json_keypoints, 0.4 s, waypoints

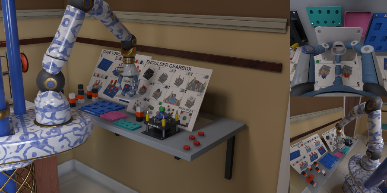R 443 110 135, 0 -1 -100, 12 99 -1, 37, tips 0 -26 145, 23 13 145, -23 12 146. Base. Camera -137 -1352 583, 40 87 -28, 91 -41 0
{"arm": {"points": [442.8, 110.7, 254.6, 440.0, 81.7, 134.8, 446.8, 137.9, 134.4], "thumb": [0.0, -26.0, 145.2], "index": [23.3, 12.9, 145.4], "middle": [-23.2, 12.1, 145.7]}, "base": [0.0, 0.0, 0.000]}

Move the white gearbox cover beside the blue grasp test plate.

{"arm": {"points": [393.5, 262.7, 209.3, 391.5, 241.9, 89.3, 396.4, 283.2, 89.3], "thumb": [0.0, -19.2, 142.6], "index": [10.6, 7.6, 140.4], "middle": [-10.7, 6.4, 140.9]}}
